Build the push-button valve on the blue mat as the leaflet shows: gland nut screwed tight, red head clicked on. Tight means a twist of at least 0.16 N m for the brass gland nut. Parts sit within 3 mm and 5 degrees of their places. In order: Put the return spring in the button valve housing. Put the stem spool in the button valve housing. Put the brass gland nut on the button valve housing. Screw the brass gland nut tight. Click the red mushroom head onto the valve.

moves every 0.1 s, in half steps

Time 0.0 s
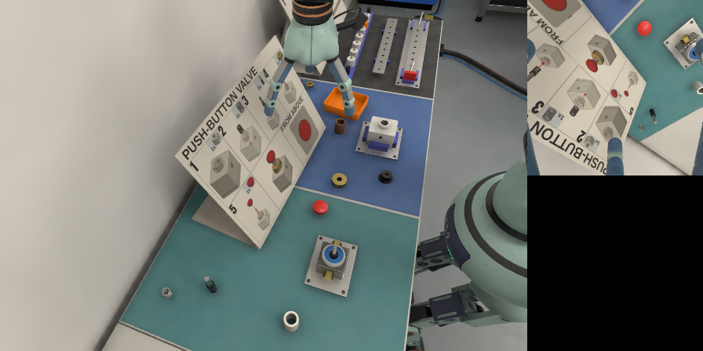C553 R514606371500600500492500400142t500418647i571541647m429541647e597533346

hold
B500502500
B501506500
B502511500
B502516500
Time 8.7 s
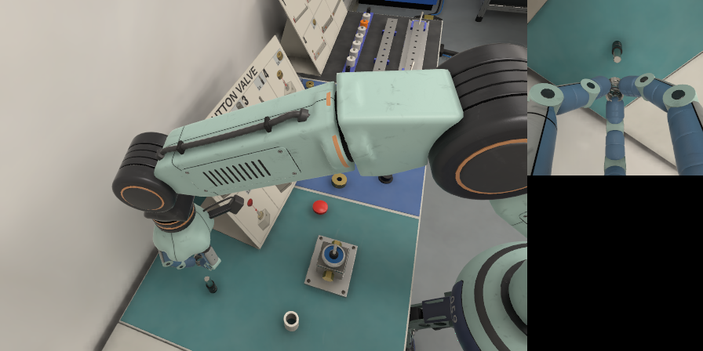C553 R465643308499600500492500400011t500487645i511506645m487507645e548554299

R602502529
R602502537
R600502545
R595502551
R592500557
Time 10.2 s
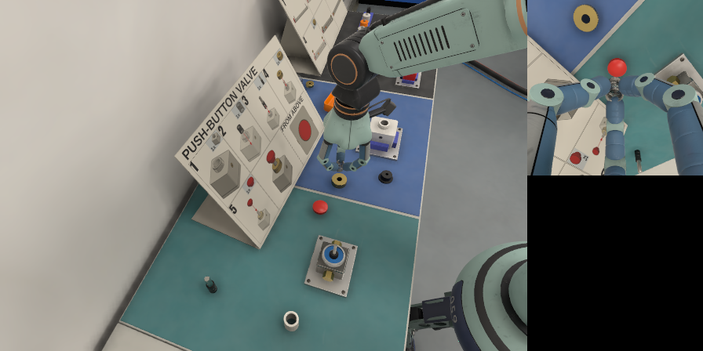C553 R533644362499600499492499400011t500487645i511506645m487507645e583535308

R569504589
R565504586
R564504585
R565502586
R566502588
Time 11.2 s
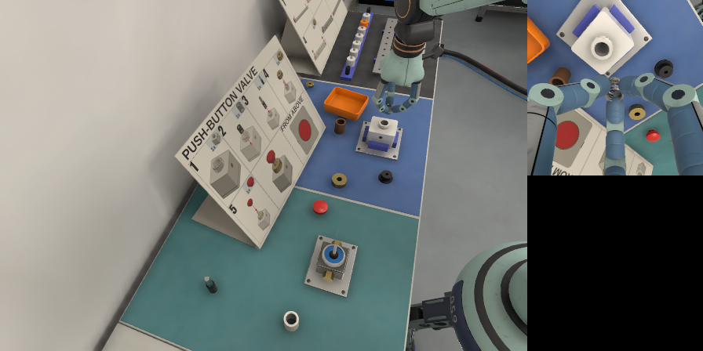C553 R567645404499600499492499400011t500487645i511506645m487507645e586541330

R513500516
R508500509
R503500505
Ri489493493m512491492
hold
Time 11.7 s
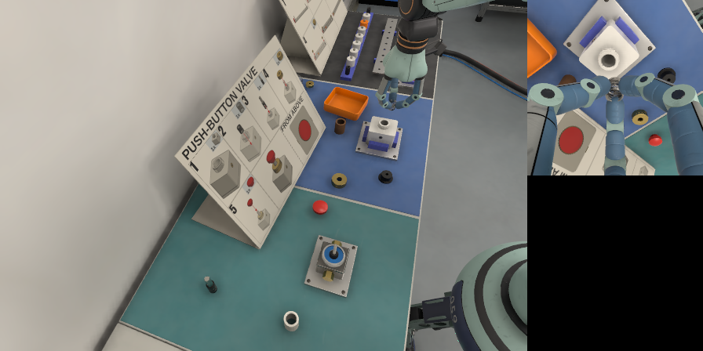C553 R569645406500600500492500400011t500487645i511506645m487507645e587541332

hold
R498520504
R497542509
R496552512
R497552509
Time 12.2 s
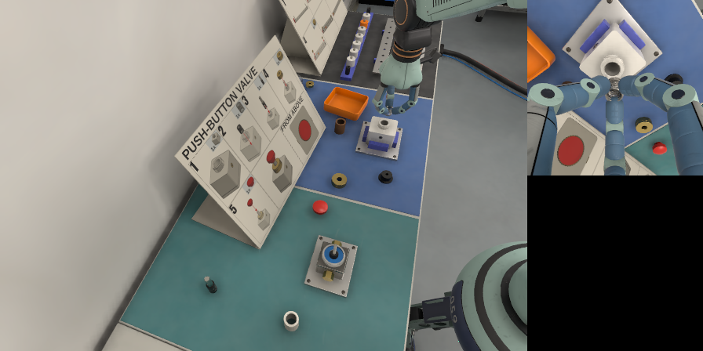C553 R568652408500600500492500400011t500486645i511506645m487507645e585544336

R498538504
R498522501
R499512498
R499510498
R500512500
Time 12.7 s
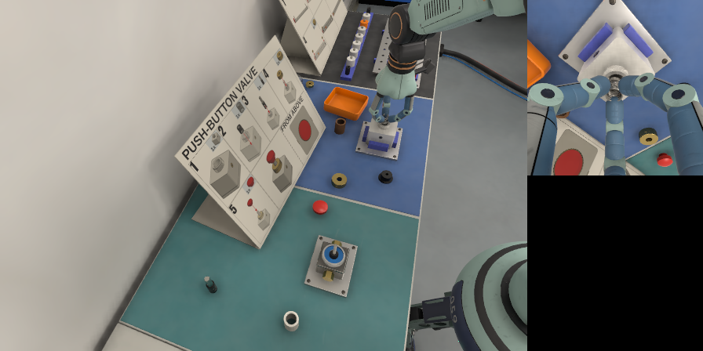C553 R568659408500600500492500400011t500486645i511506645m487507645e584546339

R500512500
hold
R502502499
hold
hold
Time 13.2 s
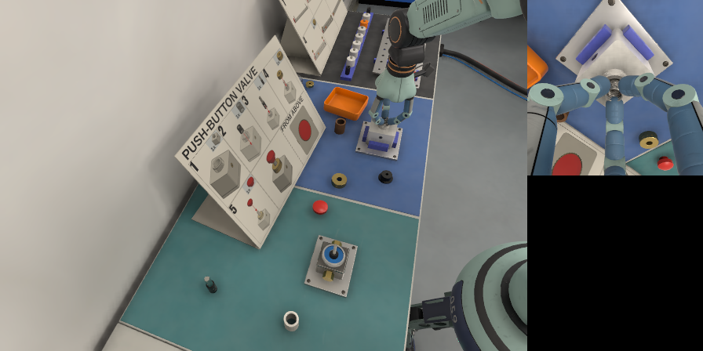C553 R568661408500600500492500400011t500486645i511506645m487507645e584547340

Rt500508496i492495495m509494495
Rt500503499i497498499m503498499
Rt500499500i501500500m499500500
Rt500497500i503501500m497501500
Rt500495500i504502500m496502500
Rt500485500i513508500m487508500
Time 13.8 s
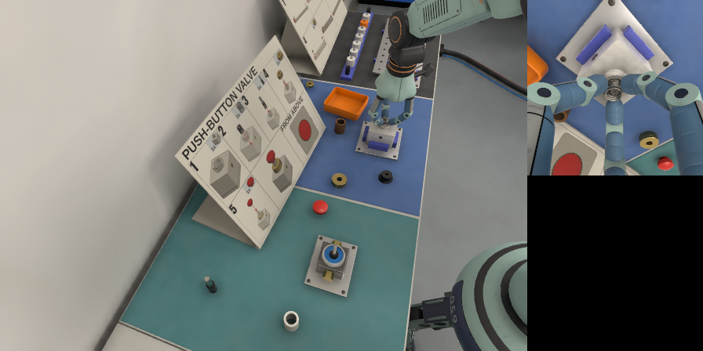C553 R568661408500600500492500400017t500483646i514507645m484508645e584547340

Rt500487501i512508501m490506501
Rm493505501
hold
hold
R500498500
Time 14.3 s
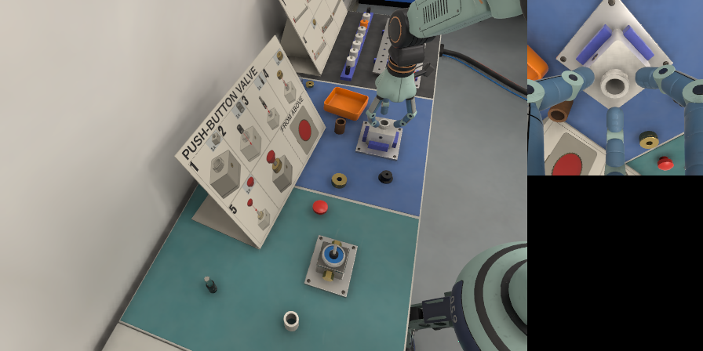C553 R568661408500600500492500400043t500470647i526515646m475515646e584547340

R498482501
R497462499
R493440490
R487428480
R471436459
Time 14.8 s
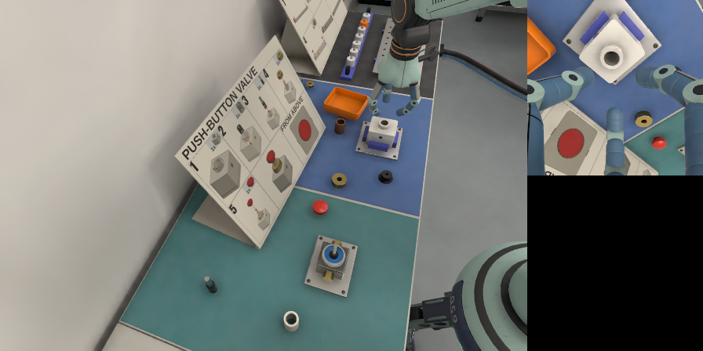C553 R565647405500600500492500400043t500470647i526515646m475515646e585542333

R455456438
R444478424
R440494418
R438500419
R437500417
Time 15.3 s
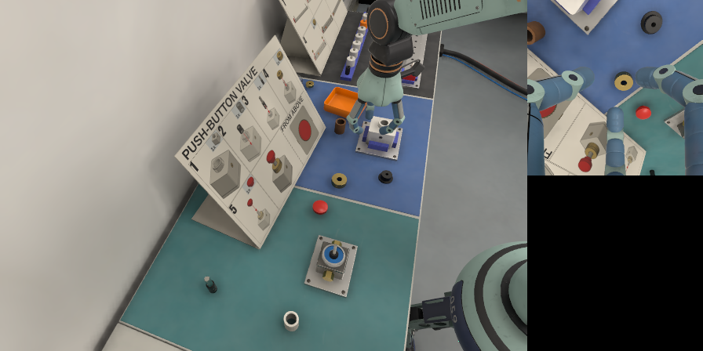C553 R549643384500600501492501400043t500470647i526515646m475515646e584537318

R439500416
R439500416
R439500416
R437500417
R437500417
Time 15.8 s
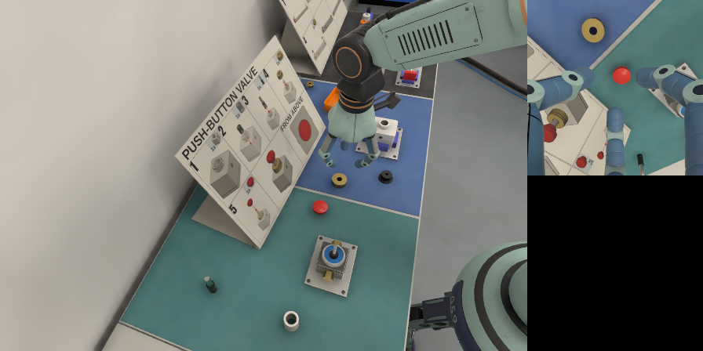C553 R532642361500600501492501400043t500470647i526515646m475515646e584534308

R436500415
R437500417
R437500417
R436502415
R436502415
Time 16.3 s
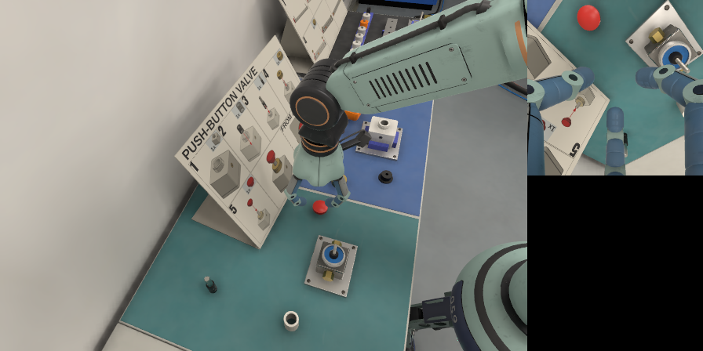C553 R515643337500600501492501400043t500470647i526515646m475515646e581535303

R435502418
R432500420
R425500427
R417502434
R412504445
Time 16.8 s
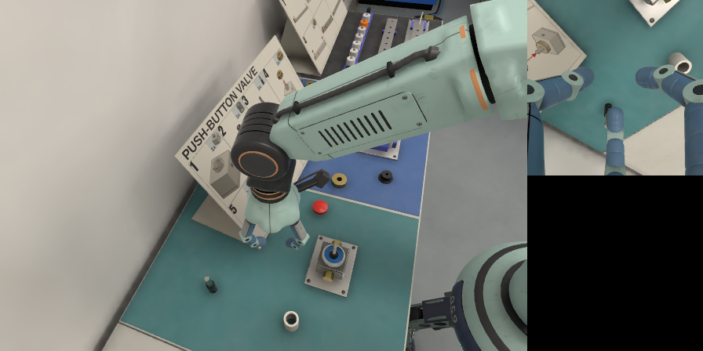C553 R494643317501600501492501400043t500470647i526515646m475515646e570539300

R408504453
R404502462
R402506470
R406520475
R416534480
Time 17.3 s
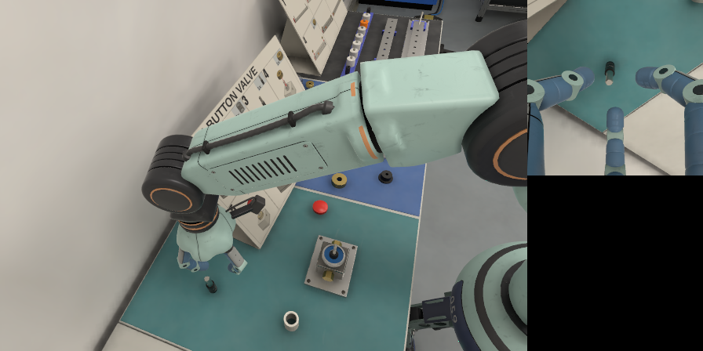C553 R468646308501600500492500400043t500470647i526515646m475515646e551552299

R436538486
R460536493
R482520498
R496506500
hold
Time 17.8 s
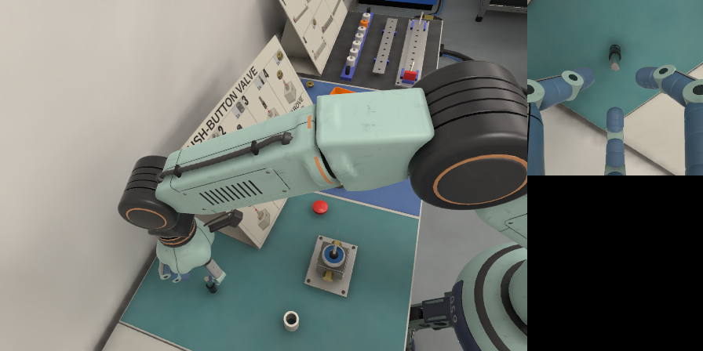C553 R461652307500600500492500400043t500470647i526515646m475515646e542560299

hold
R500516500
R500534500
R500550500
R500558500
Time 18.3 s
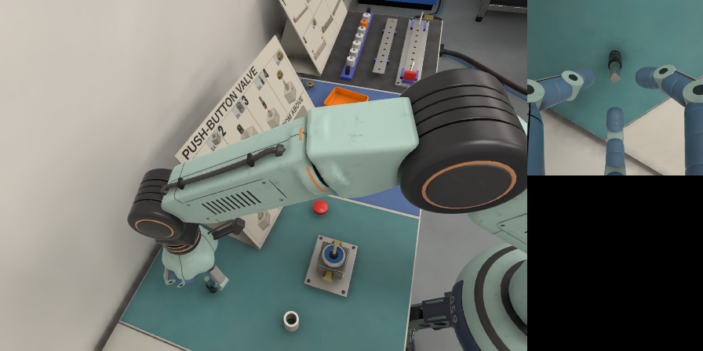C553 R461660307500600500492500400043t500470647i526515646m475515646e540562299

R500550500
R500536500
R500526500
R500520500
R500512500
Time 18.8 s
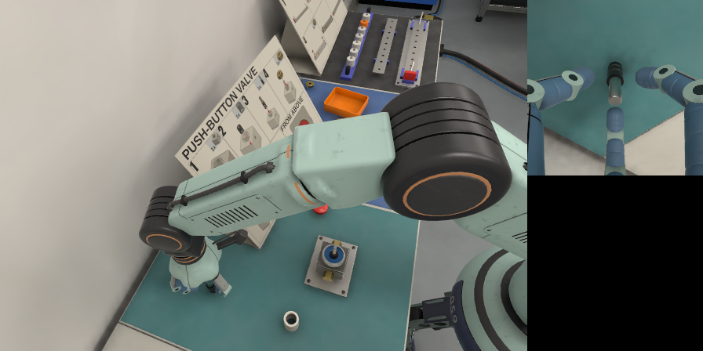C553 R461669307500600500492500400043t500470647i526515646m475515646e537566299

hold
hold
hold
Rt500512500i491495500m510494500
hold
Rt500513500i490494500m510494500
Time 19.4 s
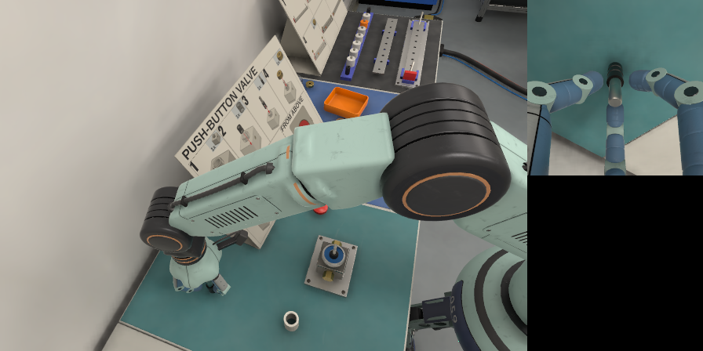C553 R460669307500600500492500400025t500480647i519511646m482510647e537566299

Rt500506500i490494500m509495500
Rt500505500i496498500m504497500
Rt500505500i496498500m505497500
Rt500503499i497499499m503498499
Rt500507496i491495495m509495495
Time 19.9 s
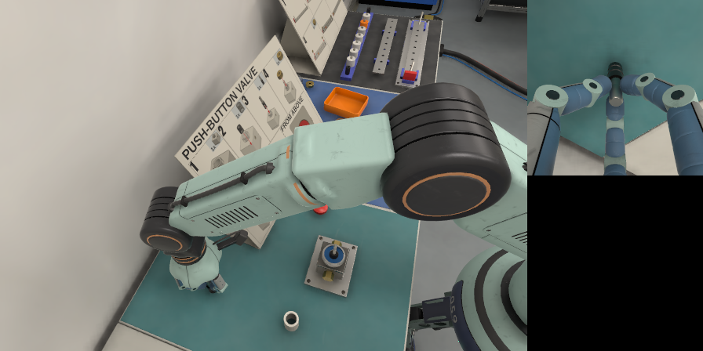C553 R460669307500600500492500400010t500488647i512507646m489506647e537566299

R500492500t500508495i489494494m511494493
R500478500t500507496i491494495m510494494
R499456498t500508496i489493494m511493494
R502434499t500509496m512493493
R504418500
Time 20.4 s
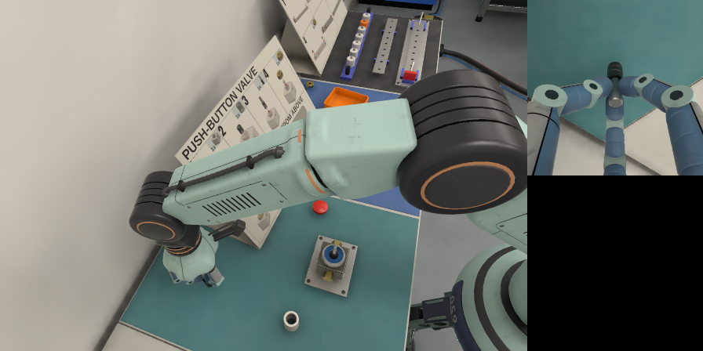C553 R461657306500600500492500400007t500489646i510506645m490505646e540562299

R507408503i489493494
R523416506t500510495i488493493
R550436511
R573458517t500508496i489493494m511494494
R591480522t500509495m512493493
